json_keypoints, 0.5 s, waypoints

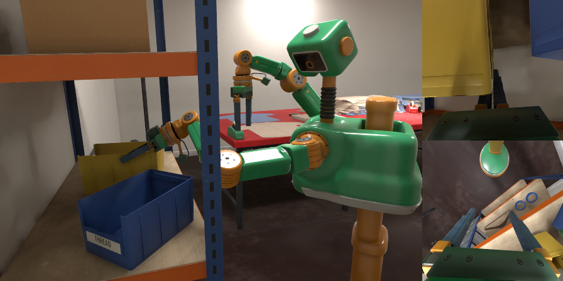R 330 8 198, 0 0 -100, 0 100 0, 80. L 555 359 145, 76 48 -44, -54 84 -3, 3. Camera -84 924 390, 50 -83 -24, -86 -51 -3
{"right": {"points": [330.9, 8.6, 318.1, 330.5, -41.8, 198.3, 330.5, 58.2, 198.0]}, "left": {"points": [463.6, 301.3, 197.2, 548.8, 368.2, 144.3, 561.2, 349.0, 145.0]}}

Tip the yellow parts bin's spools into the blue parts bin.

{"right": {"points": [329.7, 7.7, 317.6, 329.4, -42.6, 197.8, 329.4, 57.4, 197.5]}, "left": {"points": [415.2, 315.1, 251.1, 498.7, 369.8, 183.8, 510.9, 355.1, 189.9]}}
